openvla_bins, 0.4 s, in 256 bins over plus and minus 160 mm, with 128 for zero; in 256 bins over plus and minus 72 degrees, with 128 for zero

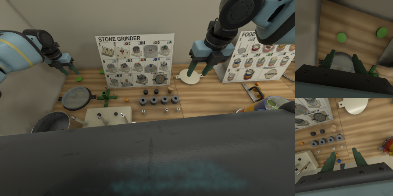R 202 -103 400, 0 49 87, 100 -5 3, 52. L -467 -154 606, 0 49 87, 100 -9 5, 54. Base. Head -6 60. Camera 552, 0 -49 -87

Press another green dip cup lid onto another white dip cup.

128 128 128 128 128 128 121 128 128 128 128 128 128 125 152 132 128 128 128
